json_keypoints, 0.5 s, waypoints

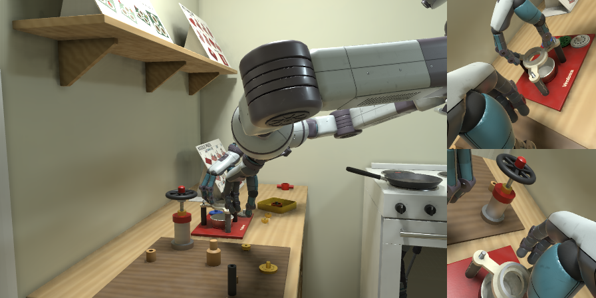R 777 -132 121, -1 0 -100, 67 74 -1, 71, tips 22 12 154, 34 104 155, 9 104 155. L 646 27 134, 0 0 -100, -89 46 0, 39, tips 22 -28 153, 34 -88 155, 9 -88 155. Base. Camera 282 1089 457, 37 -92 -12, -93 -37 -1
{"right": {"points": [777.6, -131.6, 241.4, 746.3, -165.5, 121.7, 807.4, -98.5, 121.1], "thumb": [21.5, 12.5, 153.5], "index": [33.6, 103.6, 154.8], "middle": [8.9, 103.6, 154.5]}, "left": {"points": [646.3, 27.5, 253.6, 619.9, 40.9, 133.6, 672.5, 13.6, 133.6], "thumb": [21.6, -28.2, 153.2], "index": [34.0, -87.6, 154.7], "middle": [9.2, -88.0, 154.8]}, "base": [0.0, 0.0, 0.000]}

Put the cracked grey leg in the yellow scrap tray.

{"right": {"points": [777.0, -131.5, 231.1, 745.8, -165.3, 111.4, 806.8, -98.4, 110.8], "thumb": [21.5, 12.9, 153.5], "index": [34.3, 104.0, 154.8], "middle": [9.3, 103.6, 154.5]}, "left": {"points": [646.3, 27.6, 253.7, 619.8, 41.0, 133.7, 672.7, 13.6, 133.7], "thumb": [21.7, -27.8, 153.2], "index": [33.9, -87.7, 154.7], "middle": [9.2, -87.4, 154.8]}, "base": [0.1, 0.0, 0.000]}
